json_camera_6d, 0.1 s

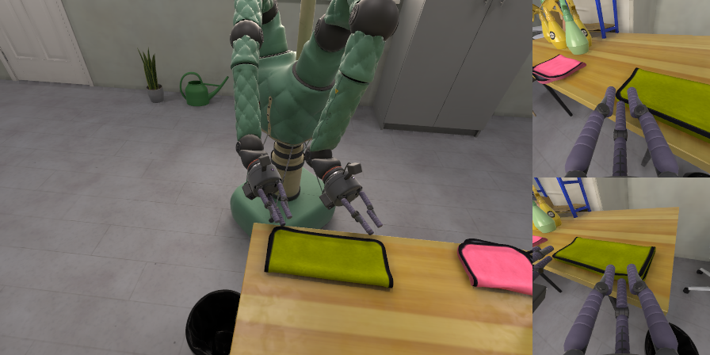R 38 97 700, 35 75 -56, -81 -6 -58, 22. L 248 116 684, 41 73 -54, -79 -1 -61, 22. Camera 1324, 3 -75 -66
{"right": {"position": [0.038, 0.097, 0.700], "rotation": [0.471, -0.656, -0.589, -0.809, -0.057, -0.585], "gripper": 0.022}, "left": {"position": [0.248, 0.116, 0.684], "rotation": [0.452, -0.683, -0.573, -0.790, -0.008, -0.613], "gripper": 0.022}}

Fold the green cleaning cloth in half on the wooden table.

{"right": {"position": [0.034, 0.082, 0.714], "rotation": [0.472, -0.658, -0.587, -0.808, -0.057, -0.586], "gripper": 0.022}, "left": {"position": [0.243, 0.100, 0.698], "rotation": [0.452, -0.685, -0.571, -0.789, -0.009, -0.614], "gripper": 0.022}}
